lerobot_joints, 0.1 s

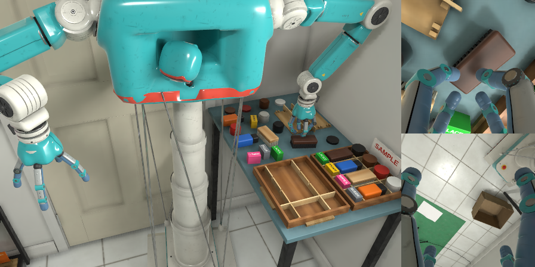R joints 37 70 -35 125 -100 98 146, 354 -333 330, 0 0 -100, 0 100 0, 126, tips 0 -73 123, 72 0 123, 0 72 123, -72 0 123. L joints -36 83 -65 121 -16 -37 -5, -79 449 71, 0 4 -100, 9 100 4, 30, tips 0 21 123, 22 0 124, 0 -22 123, -22 0 123. Torso joints 657. Base. Camera 918 -69 864, -79 10 -61, 12 99 0
{"right_j1.pos": 36.8, "right_j2.pos": 70.3, "right_j3.pos": -35.3, "right_j4.pos": 125.2, "right_j5.pos": -100.1, "right_j6.pos": 98.2, "right_j7.pos": 145.8, "right_grip.pos": 100, "right_thumb_x.pos": 0.0, "right_thumb_y.pos": -72.6, "right_thumb_z.pos": 123.2, "right_index_x.pos": 72.4, "right_index_y.pos": 0.0, "right_index_z.pos": 123.3, "right_middle_x.pos": 0.0, "right_middle_y.pos": 72.4, "right_middle_z.pos": 123.3, "right_ring_x.pos": -72.4, "right_ring_y.pos": 0.0, "right_ring_z.pos": 123.3, "left_j1.pos": -36.1, "left_j2.pos": 83.4, "left_j3.pos": -65.0, "left_j4.pos": 121.5, "left_j5.pos": -16.1, "left_j6.pos": -37.5, "left_j7.pos": -5.1, "left_grip.pos": 23, "left_thumb_x.pos": 0.0, "left_thumb_y.pos": 21.4, "left_thumb_z.pos": 122.9, "left_index_x.pos": 22.1, "left_index_y.pos": 0.0, "left_index_z.pos": 123.6, "left_middle_x.pos": 0.0, "left_middle_y.pos": -21.6, "left_middle_z.pos": 123.4, "left_ring_x.pos": -22.0, "left_ring_y.pos": 0.0, "left_ring_z.pos": 122.8, "t1.pos": 656.6, "forward.pos": 0.0, "left.pos": 0.0, "turn_left.pos": 0.0}

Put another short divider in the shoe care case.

{"right_j1.pos": 36.7, "right_j2.pos": 70.3, "right_j3.pos": -35.3, "right_j4.pos": 125.3, "right_j5.pos": -100.2, "right_j6.pos": 98.1, "right_j7.pos": 145.8, "right_grip.pos": 100, "right_thumb_x.pos": 0.0, "right_thumb_y.pos": -72.5, "right_thumb_z.pos": 123.2, "right_index_x.pos": 72.3, "right_index_y.pos": 0.0, "right_index_z.pos": 123.3, "right_middle_x.pos": 0.0, "right_middle_y.pos": 72.3, "right_middle_z.pos": 123.3, "right_ring_x.pos": -72.3, "right_ring_y.pos": 0.0, "right_ring_z.pos": 123.3, "left_j1.pos": -43.7, "left_j2.pos": 81.8, "left_j3.pos": -66.2, "left_j4.pos": 114.6, "left_j5.pos": -33.3, "left_j6.pos": -34.1, "left_j7.pos": -5.0, "left_grip.pos": 23, "left_thumb_x.pos": 0.0, "left_thumb_y.pos": 22.0, "left_thumb_z.pos": 123.0, "left_index_x.pos": 22.0, "left_index_y.pos": 0.0, "left_index_z.pos": 123.6, "left_middle_x.pos": 0.0, "left_middle_y.pos": -22.0, "left_middle_z.pos": 122.9, "left_ring_x.pos": -22.2, "left_ring_y.pos": 0.0, "left_ring_z.pos": 123.0, "t1.pos": 656.8, "forward.pos": 0.0, "left.pos": 0.1, "turn_left.pos": 0.0}
